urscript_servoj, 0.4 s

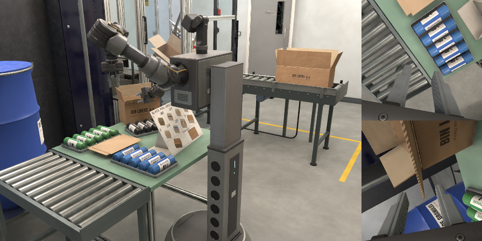R joints 82 18 -106 101 -43 -77 66, 665 -91 242, 93 -1 -38, -37 15 -92, 40. L joints 156 53 -127 131 -81 39 -65, 361 365 462, 0 0 -100, -70 -71 0, 30. Torso joints 814. Base. Camera -967 1448 826, 60 -74 -32, -78 -62 -2
servoj([1.4268, 0.3139, -1.8493, 1.7643, -0.7422, -1.3451, 1.1474]) # right
rq_move(162) # right
servoj([2.7154, 0.9164, -2.2206, 2.2907, -1.4147, 0.6845, -1.1431]) # left
rq_move(185) # left
set_torso([0.814])
set_base([0.000, 0.000, 0.0000])

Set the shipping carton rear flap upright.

servoj([1.4261, 0.3058, -1.8488, 1.7531, -0.7422, -1.3420, 1.1448]) # right
servoj([2.7154, 0.9215, -2.2247, 2.2864, -1.4189, 0.6817, -1.1534]) # left
set_base([-0.014, 0.001, -0.0979])
